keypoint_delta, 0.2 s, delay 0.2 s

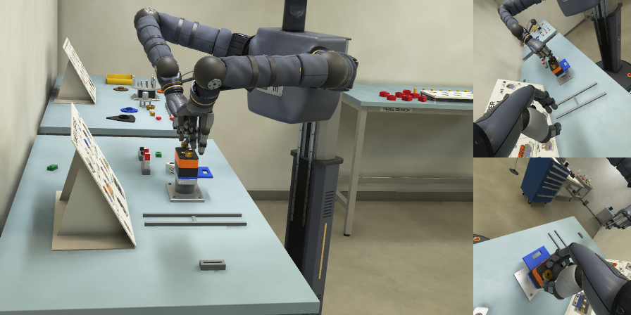R -118 482 1924, -1 100 1, 59 1 -81, 25, tips 15 27 125, 24 66 126, 6 67 125, -10 40 66, -21 39 60. L -59 403 1538, 0 100 0, 30 0 -96, 26, tips 14 -26 124, 24 -67 125, 6 -67 125, -10 -40 66, -22 -39 60. Base. Camera 1490, 2 27 96, 100 -8 0

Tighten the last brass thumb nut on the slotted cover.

R500501500478499469523499528t500500500i500501499m500500500r500500500l500500500 L500500499502500497499500505t500500500i500500500m500500500r500500500l500500500 B500500500
